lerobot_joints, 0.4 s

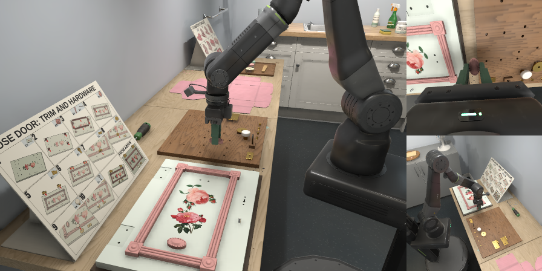R joints -35 34 102 -1 44 15, 440 183 83, 0 -1 -100, 35 -94 1, 24. Torso joints 501. Base. Camera -24 922 545, 51 -73 -46, -82 -57 0
{"j1.pos": -34.8, "j2.pos": 34.4, "j3.pos": 101.8, "j4.pos": -0.6, "j5.pos": 43.8, "j6.pos": 14.6, "grip.pos": 22, "t1.pos": 501.0, "forward.pos": 0.0, "left.pos": 0.0, "turn_left.pos": 0.0}

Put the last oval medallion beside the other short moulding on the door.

{"j1.pos": -46.3, "j2.pos": 37.1, "j3.pos": 97.8, "j4.pos": -0.1, "j5.pos": 44.9, "j6.pos": 25.6, "grip.pos": 0, "t1.pos": 501.0, "forward.pos": 0.2, "left.pos": -0.1, "turn_left.pos": 0.0}
